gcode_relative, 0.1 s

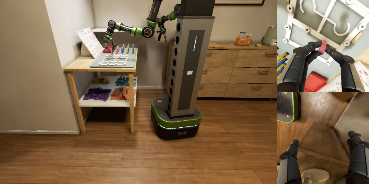R 617 0 868, 2 -6 -100, 94 35 0, 126, tips 0 -75 146, 12 74 147, -12 74 147. L 240 648 850, 2 -16 -99, -22 96 -16, 1, tips 0 11 144, 12 -10 147, -12 -3 145. Base. Camera -1268 636 1188, 87 -15 -48, -17 -99 0

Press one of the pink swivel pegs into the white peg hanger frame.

T2 G91 G1 X0.1 Y0.0 Z-4.0 A0.0 B0.2 C0.1 S0.0
